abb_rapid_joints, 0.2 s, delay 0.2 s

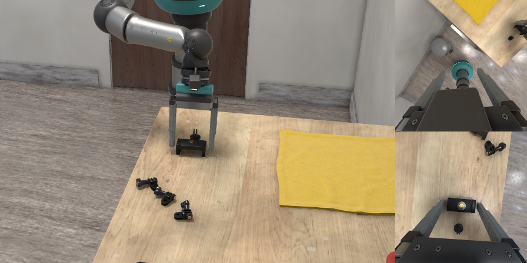R joints 58 51 -59 77 53 -83 -115, 512 -369 906, 22 -21 -95, -69 -73 0, 80. L joints 102 11 -69 80 -82 115 -107, 401 -15 1181, 0 0 -100, 0 -100 0, 80. Torso joints 280. Camera 1574 -1158 1665, -70 53 -48, 60 80 2
T_ROB_R: MoveAbsJ [58.2,50.7,-58.5,76.9,53.4,-83.3,-115.2], vmax, fine, tool0;
T_ROB_R: g_MoveTo 80.0;
T_ROB_L: MoveAbsJ [102.1,10.8,-68.8,79.6,-81.7,114.9,-107.1], vmax, fine, tool0;
T_ROB_L: g_MoveTo 80.0;
Set_torso [280.0];

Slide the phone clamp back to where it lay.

T_ROB_R: MoveAbsJ [58.0,50.5,-58.6,76.3,53.2,-82.7,-115.4], vmax, fine, tool0;
